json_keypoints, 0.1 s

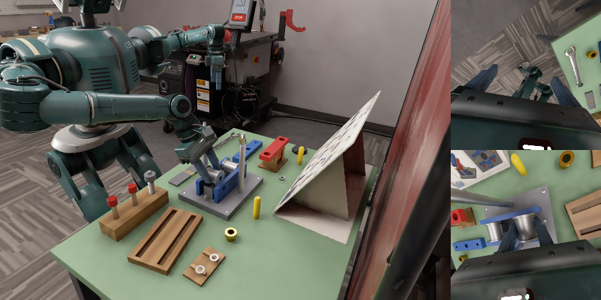R 525 -49 91, 37 19 -91, -1 -98 -21, 37. L 210 430 181, 0 0 -100, 71 -71 0, 110. Base. Camera 897 -572 522, -47 74 -49, 84 54 1
{"right": {"points": [480.2, -72.2, 199.7, 525.4, -20.9, 97.0, 525.1, -77.0, 84.9]}, "left": {"points": [210.2, 430.0, 301.3, 256.5, 383.8, 181.5, 164.5, 475.6, 181.0]}, "base": [0.0, 0.0, 0.000]}

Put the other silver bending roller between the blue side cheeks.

{"right": {"points": [479.3, -72.7, 193.7, 524.4, -39.5, 87.1, 524.3, -59.5, 82.8]}, "left": {"points": [209.9, 430.0, 301.3, 256.3, 383.8, 181.6, 164.3, 475.6, 181.1]}, "base": [-0.1, 0.0, 0.000]}
